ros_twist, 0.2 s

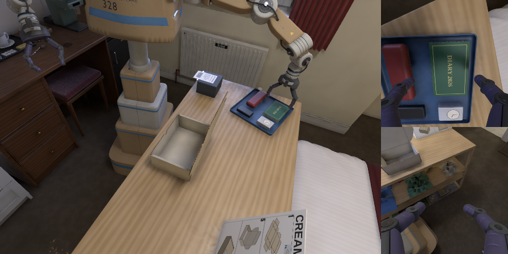R 406 -188 270, 49 50 -71, 68 -73 -4, 67, tips 0 -42 146, 0 41 146. L 127 767 73, 0 -1 -100, 53 85 -1, 105, tips 0 61 146, 0 -61 146. Base. Camera 1022 420 736, -68 -6 -73, -17 98 7

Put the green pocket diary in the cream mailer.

right_twist: {linear: {x: 0.000, y: 0.000, z: 0.000}, angular: {x: 0.00, y: 0.00, z: 0.00}}
right_gripper: {position: 0.067}
right_thumb: {thumb_x: 0.000, thumb_y: 0.000, thumb_z: 0.000}
right_index: {index_x: 0.000, index_y: 0.000, index_z: 0.000}
left_twist: {linear: {x: 0.017, y: -0.009, z: -0.112}, angular: {x: 0.00, y: 0.00, z: 0.00}}
left_gripper: {position: 0.105}
left_thumb: {thumb_x: 0.000, thumb_y: 0.000, thumb_z: 0.000}
left_index: {index_x: 0.000, index_y: 0.000, index_z: 0.000}
cmd_vel: {linear: {x: 0.000, y: 0.000}, angular: {z: 0.00}}
